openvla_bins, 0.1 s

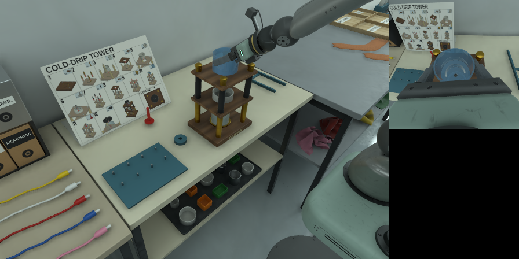R 101 -240 866, -64 9 76, 62 -52 59, 86. Base. Camera 690, 1 -75 -66

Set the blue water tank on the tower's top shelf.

128 129 130 128 128 128 176 128 128 128
